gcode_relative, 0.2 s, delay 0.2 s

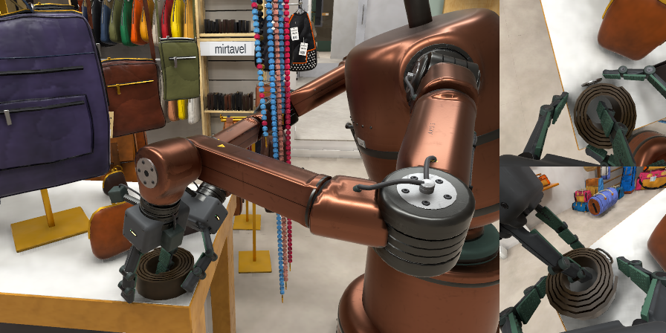R 678 419 588, 41 70 -58, 86 -51 0, 138. L 692 446 596, 29 -17 -94, -51 -86 0, 68. Camera 422 1012 1048, 11 -93 -35, -99 -12 -1

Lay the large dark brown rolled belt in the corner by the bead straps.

T1 G91 G1 X0.4 Y-6.0 Z32.3 A0.9 B-0.2 C0.5 S138.0
T2 G91 G1 X-0.7 Y2.2 Z32.8
